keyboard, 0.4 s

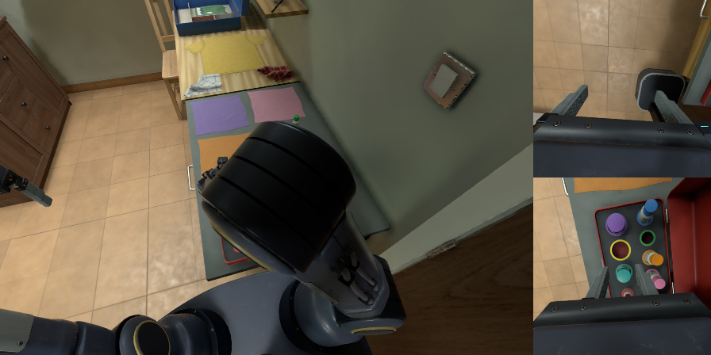R -109 613 318, -6 96 27, 98 0 19, 42. L -559 459 240, 0 100 0, 97 0 26, 110. Base. Head -15 55. Camera 1532, 0 82 57, 100 0 0

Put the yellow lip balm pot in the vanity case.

R> a14 r18 w75 i2 q1 z16
